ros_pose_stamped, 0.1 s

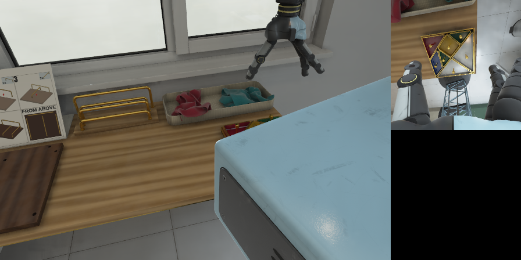R 630 -290 264, 0 0 -100, -43 -90 0, 152, tips 0 -93 176, 30 125 157, 0 91 178, -30 124 157. Camera 63 298 611, 72 -35 -60, -46 -89 -4
pose: {position: {x: 0.6297, y: -0.2900, z: 0.2640}, orientation: {x: 0.976, y: -0.219, z: 0.001, w: 0.001}}
gripper: {position: 0.1523}
thumb: {thumb_x: 0.0000, thumb_y: -0.0930, thumb_z: 0.1761}
index: {index_x: 0.0303, index_y: 0.1247, index_z: 0.1569}
middle: {middle_x: 0.0000, middle_y: 0.0908, middle_z: 0.1781}
ring: {ring_x: -0.0303, ring_y: 0.1242, ring_z: 0.1575}

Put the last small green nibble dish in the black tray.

finished: true
